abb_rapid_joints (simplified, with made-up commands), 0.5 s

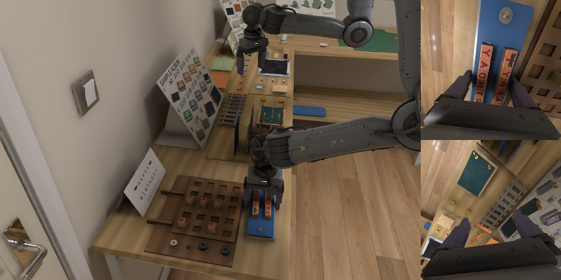R joints -15 4 -1 117 15 -102 32, 340 -272 210, 0 0 -100, 71 71 0, 94. L joints -19 25 -17 91 -35 -60 -31, 240 259 17, 0 -1 -100, 100 4 0, 81. Torso joints 771. Base. Camera 238 953 735, 18 -79 -58, -98 -20 -2
T_ROB_R: MoveAbsJ [-15.1,3.8,-1.4,116.5,15.4,-101.7,32.2], v10, fine, tool0;
T_ROB_R: g_MoveTo 94.0;
T_ROB_L: MoveAbsJ [-19.3,24.9,-16.7,91.3,-35.1,-59.7,-31.3], v10, fine, tool0;
T_ROB_L: g_MoveTo 81.4;
Set_torso [771.4];
Set_base [0.0,0.0,0.0];

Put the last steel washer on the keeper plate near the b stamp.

T_ROB_L: MoveAbsJ [-19.3,25.0,-16.8,91.5,-35.1,-59.8,-31.3], v10, fine, tool0;
T_ROB_L: g_MoveTo 89.9;
Set_base [-0.1,0.0,0.0];
